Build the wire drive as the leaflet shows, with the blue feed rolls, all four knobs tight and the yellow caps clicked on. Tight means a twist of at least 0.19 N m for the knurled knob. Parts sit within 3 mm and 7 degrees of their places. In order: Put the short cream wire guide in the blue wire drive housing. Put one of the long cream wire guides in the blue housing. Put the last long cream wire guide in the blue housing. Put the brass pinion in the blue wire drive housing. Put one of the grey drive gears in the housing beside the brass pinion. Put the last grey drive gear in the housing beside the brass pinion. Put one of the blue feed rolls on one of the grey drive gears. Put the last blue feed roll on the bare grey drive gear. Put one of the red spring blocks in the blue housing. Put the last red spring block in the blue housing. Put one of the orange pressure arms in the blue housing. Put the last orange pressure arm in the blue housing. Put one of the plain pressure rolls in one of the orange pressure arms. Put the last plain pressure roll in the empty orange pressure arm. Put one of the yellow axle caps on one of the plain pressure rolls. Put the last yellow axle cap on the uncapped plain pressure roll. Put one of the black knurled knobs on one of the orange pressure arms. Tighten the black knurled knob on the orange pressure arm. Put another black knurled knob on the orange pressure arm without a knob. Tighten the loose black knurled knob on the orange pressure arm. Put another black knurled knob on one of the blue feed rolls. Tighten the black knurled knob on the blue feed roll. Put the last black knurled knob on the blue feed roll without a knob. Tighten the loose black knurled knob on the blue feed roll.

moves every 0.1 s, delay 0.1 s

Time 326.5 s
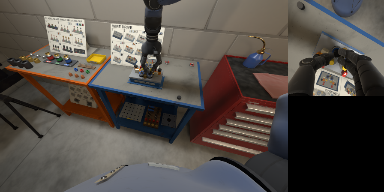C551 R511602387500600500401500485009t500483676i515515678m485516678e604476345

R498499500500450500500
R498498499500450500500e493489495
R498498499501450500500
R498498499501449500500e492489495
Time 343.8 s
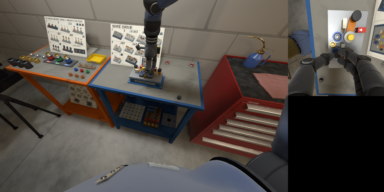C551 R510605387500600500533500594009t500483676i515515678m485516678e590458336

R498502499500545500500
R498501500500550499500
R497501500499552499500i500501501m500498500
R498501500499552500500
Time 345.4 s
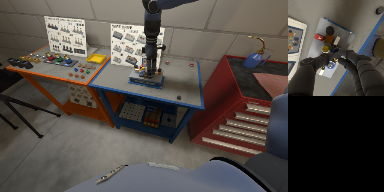C551 R510605388499600500512500401011t500483677i515516678m485516678e607485350

R500501499500550500500e503513505
R499501498500550500500m500496499
R499501498500550500500e504511504
R500501498500550500500t500502499m500496499
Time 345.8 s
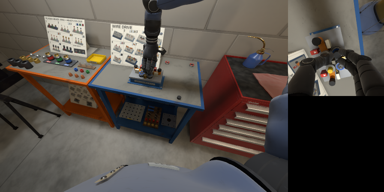C551 R511605388500600500444500417011t500483677i515516678m485516678e608489351

R499501498500550499500m500496499
R499500497500550499500e503511504
R499500497500549500500t500503499e501506502
R499500497500547500500i500499500e496486495
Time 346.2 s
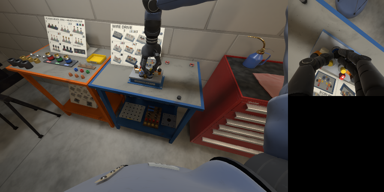C551 R511605388500600500403500475011t500482677i515516678m485516678e610493352

R499500497500543500500i500499499m500495498e492476491
R499496497500533500500
R499493498500523500500t500504499e500495497
R500494499500512500500t500503499m500495498e500498499
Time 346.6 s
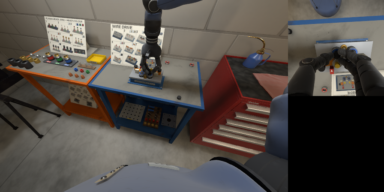C551 R511604387500600500409500541009t500483677i515515678m485516678e608486350

R499496499t500499500i500501501
hold
Rm500501501
R498498499500498500500t500495500i500504500m500507501
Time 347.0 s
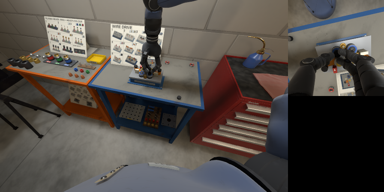C551 R511603387500600500414500551006t500484676i515515678m485512676e608485349

R499497499500486500500t500493500i500507499m500510501
R499496499500472500500i500506500
R500496500500461500500e497492496
R500497500500455500500e496490495
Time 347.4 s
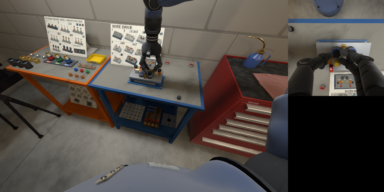C551 R511603387500600500403500525021t500477676i515521678m485521678e608485349

R499498500501452500500
R499500500501450500500e495492497
R498499501500449500500
R498499501500449500500e493490497
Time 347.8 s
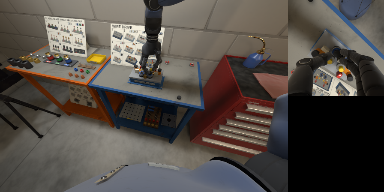C551 R511602388500600500410500456022t500477676i515522678m485522678e606480347

R498499500500450500500
R498499500501450500500e493490496
R497498500501450500500
R497499499500449500500e492490495
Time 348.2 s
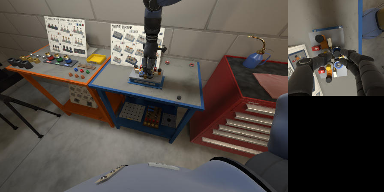C551 R511603388500600500455500411022t500477676i515522678m485522678e603475345

R498498499500449500500
R498498499500450500500e493489495
R498498498500450500500
R498499497500450500500e492489495
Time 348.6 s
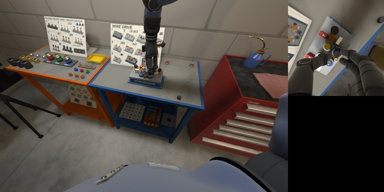C551 R510602388500600499536500407022t500477676i515522678m485522678e599470342

R498499497501450500500
R498498497501450500500e492489494
R498498498500449500500
R499499498500449500500e491489494
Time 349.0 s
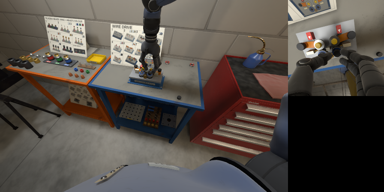C551 R509602388500600500590500456022t500477676i515522678m485522678e595464340

R499500498500453500500e499499499
R499501498500460500500e512516509
R500505499500472500500e518527516
R501509500500486500500e514525515
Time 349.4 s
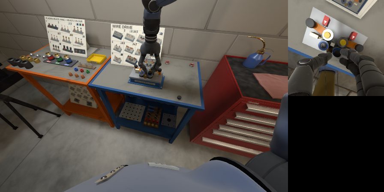C551 R509603387500600500599500513022t500477676i515522678m485522678e595464340

R500509499e509520512
R498506499e506517510
R497502498t500504500i500495500m500496500e505512508
Re503507505
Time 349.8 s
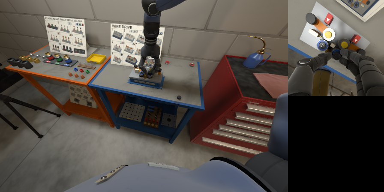C551 R509606387500600500597500525022t500477676i515522678m485522678e599472344

R499499499t500504501i500494500
Rt500504500i500499499m500496500
Rt500504498i500496498m500497499
Rt500513494i500489495m500490496
Rt500521490i500482493m500484493
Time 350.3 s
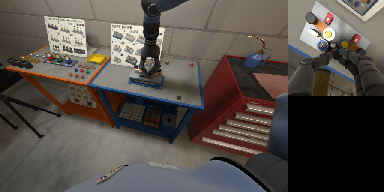C551 R509607387500600500597500525014t500481676i515518678m485518678e600474345

R499499499t500516493i500486495m500487495
R499498499500505500500t500517492i500486495m500487495
R499498499500513500500t500519491i500484494m500485494
R499498499500521500500t500522490i500482493m500484494
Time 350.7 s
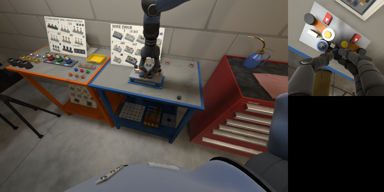C551 R509607387500600500598500520011t500483676i515516677m485517677e600474345

R499498499500529500500m500483493e504508503
R498498499500534500500t500522489i500482493m500482493
R498498499500535500500
R498498499500532500500
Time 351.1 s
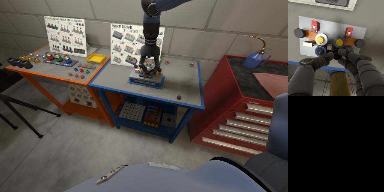C551 R509607388500600499597500477010t500484675i515515677m485517677e601476346

R499498499500527500500e503507504
R499498498500518500500
R498498498500509500500
hold
